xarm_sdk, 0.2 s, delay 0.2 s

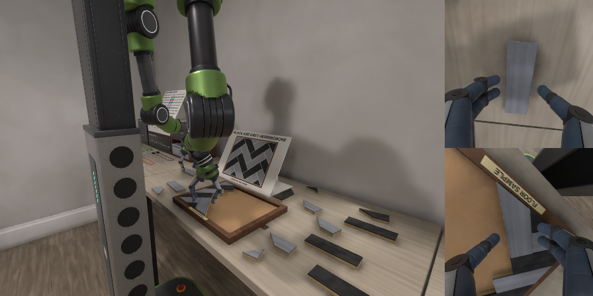R 179 -77 853, -11 11 -99, -70 70 16, 60, tips 0 -39 145, 12 38 147, -12 38 147. L 360 360 841, 3 0 -100, -100 -3 -3, 59, tips 0 39 146, 12 -38 147, -12 -38 147. Base. Camera -252 -744 1235, 61 77 -21, 78 -62 -1
right.set_servo_cartesian([178.7, -77.0, 853.0, 170.7, 0.0, -135.2])
right.set_gripper_position(404)
right.move_thumb(0.0, -39.5, 145.4)
right.move_index(11.5, 37.6, 146.7)
right.move_middle(-11.5, 37.5, 146.8)
left.set_servo_cartesian([360.2, 359.9, 840.6, -178.2, -0.2, -88.1])
left.set_gripper_position(400)
left.move_thumb(0.0, 38.7, 145.8)
left.move_index(11.5, -37.9, 146.8)
left.move_middle(-11.5, -37.7, 146.8)
base.move(0.0, 0.0, 0.0)

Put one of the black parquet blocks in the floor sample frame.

right.set_servo_cartesian([220.4, -122.6, 862.0, 177.4, 0.0, -147.7])
right.set_gripper_position(406)
right.move_thumb(0.0, -39.3, 145.4)
right.move_index(11.5, 38.7, 146.7)
right.move_middle(-11.5, 38.7, 146.8)
left.set_servo_cartesian([360.1, 360.0, 840.6, -178.2, -0.2, -88.1])
left.set_gripper_position(403)
left.move_thumb(0.0, 38.9, 145.8)
left.move_index(11.5, -38.2, 146.9)
left.move_middle(-11.5, -38.0, 146.8)
base.move(-0.1, 0.0, 0.0)
